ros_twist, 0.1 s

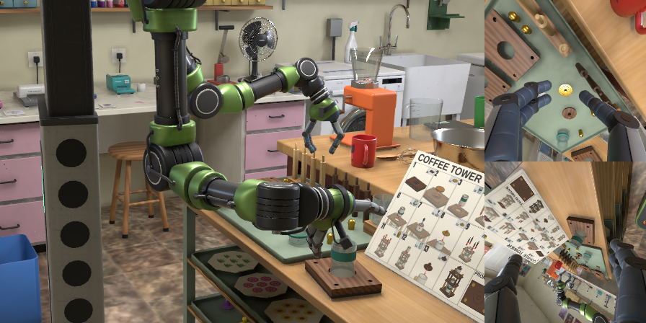R 379 -441 226, 57 54 -62, -81 22 -55, 126, tips 0 -75 146, 12 74 147, -12 74 147. L 641 289 186, 0 -1 -100, 81 -59 0, 40, tips 0 29 145, 12 -28 147, -12 -28 146. Base. Camera -198 -1606 725, 28 92 -27, 96 -29 2

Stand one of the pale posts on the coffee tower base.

right_twist: {linear: {x: 0.000, y: 0.000, z: 0.000}, angular: {x: 0.00, y: 0.00, z: 0.00}}
right_gripper: {position: 0.126}
right_thumb: {thumb_x: 0.000, thumb_y: 0.000, thumb_z: 0.000}
right_index: {index_x: 0.000, index_y: 0.000, index_z: 0.000}
right_middle: {middle_x: 0.000, middle_y: 0.000, middle_z: 0.000}
left_twist: {linear: {x: 0.062, y: 0.108, z: -0.029}, angular: {x: 0.02, y: 0.05, z: 0.27}}
left_gripper: {position: 0.040}
left_thumb: {thumb_x: 0.000, thumb_y: 0.000, thumb_z: 0.000}
left_index: {index_x: 0.000, index_y: 0.000, index_z: 0.000}
left_middle: {middle_x: 0.000, middle_y: 0.000, middle_z: 0.000}
cmd_vel: {linear: {x: 0.000, y: 0.000}, angular: {z: 0.00}}
